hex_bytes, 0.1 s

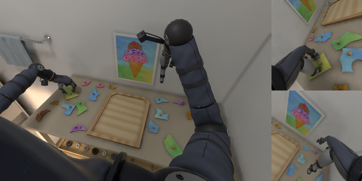R 129 327 470, 0 100 0, 25 0 97, 96, tips 15 -12 123, 24 105 124, 6 106 125, -10 40 66, -21 38 60. L -412 620 635, 0 100 0, -86 0 -51, 26, tips 15 -26 124, 23 -67 125, 6 -67 125, -10 -40 66, -22 -39 59. Base. Camera 656, 2 68 73, 100 -4 0

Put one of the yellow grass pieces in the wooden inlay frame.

8008008008008008000008008008008008008008008008008008008008008008007FC800833800800800BA4800800800800800800800800800800800800800800800800800800
